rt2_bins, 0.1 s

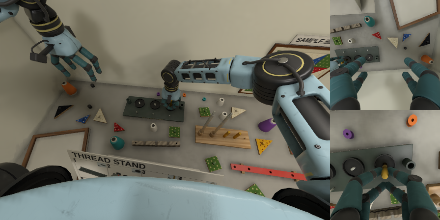R 490 11 63, 0 0 -100, -13 -99 0, 7, tips 19 -12 130, 19 12 130, -19 6 130, -19 -3 130. L 434 317 313, 0 -1 -100, 13 99 -1, 80, tips 18 48 131, 19 -48 131, -19 -49 131, -19 48 131. Base. Head 5 59. Camera 122 8 622, 51 4 -86, 9 -100 0

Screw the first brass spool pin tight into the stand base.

0 128 128 128 128 128 128 255 128 128 128 128 128 128 128 128 128 128 128 128 128 128 128 128 128 128 70 128 128 128 128 128 128 128 128 128 128 128 128 128 128 128 128 128
